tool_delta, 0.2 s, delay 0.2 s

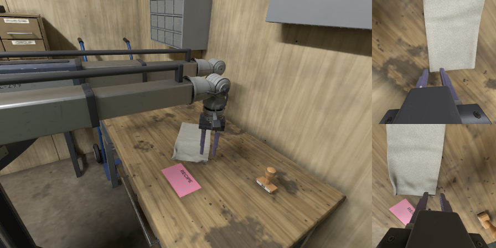R 101 414 544, 0 100 0, 99 0 -12, 30. L 131 414 786, 0 100 -1, -99 0 12, 30. Camera 1356, 3 49 87, 100 -6 0

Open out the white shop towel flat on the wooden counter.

R513500500500501501500 L499498500500500501500
